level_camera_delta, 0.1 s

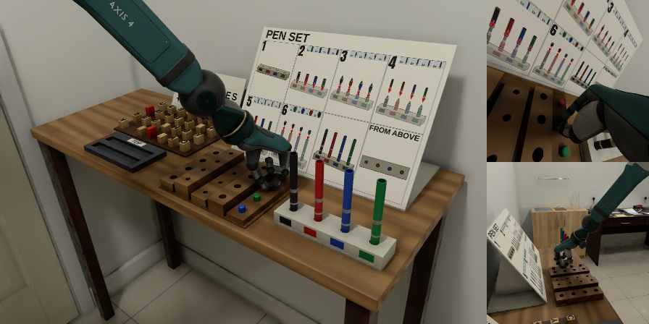R 24 426 676, 1 100 0, 96 0 30, 1, tips 15 36 123, 17 60 124, 7 44 64. Camera 1257, -3 48 87, 100 7 0

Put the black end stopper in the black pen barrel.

R500498500500500500499t501508498i501493498m500500500
